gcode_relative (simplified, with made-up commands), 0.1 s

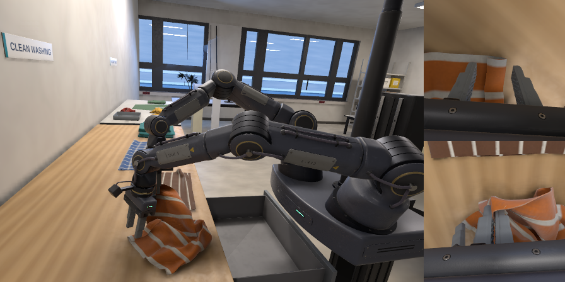R 598 -158 916, 0 14 -99, -100 0 0, 2. L 662 -51 844, 19 3 -98, 51 -86 7, 46. Base. Camera 591 600 1318, -22 -94 -28, -98 21 7

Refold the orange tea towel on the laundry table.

T1 G91 G1 X0.0 Y0.0 Z0.0 A0.0 B0.0 C0.0 S0.0
T2 G91 G1 X0.0 Y-1.6 Z-6.4 A0.0 B0.0 C0.0 S44.6
